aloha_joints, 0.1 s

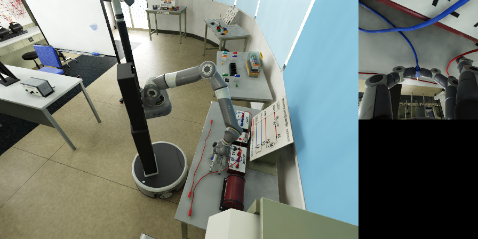R joints 18 64 -41 92 -133 -62 -124, 368 -426 30, -33 3 -94, -28 -96 7, 7, tips 0 -18 157, 30 100 174, 0 12 160, -30 95 177. Torso joints 814. Base. Camera -4 -1007 1062, 16 70 -70, 97 -25 -3
[0.316, 1.115, -0.723, 1.602, -2.315, -1.084, -2.160, 0.05, 0.000, -0.018, 0.157, 0.030, 0.100, 0.174, 0.000, 0.012, 0.160, -0.030, 0.095, 0.177, 0.814, 0.000, 0.000, 0.000]

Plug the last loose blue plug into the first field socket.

[0.317, 1.116, -0.723, 1.600, -2.315, -1.087, -2.158, 0.00, 0.000, -0.011, 0.154, 0.030, 0.097, 0.176, 0.000, 0.001, 0.155, -0.030, 0.094, 0.177, 0.814, 0.000, 0.000, 0.000]
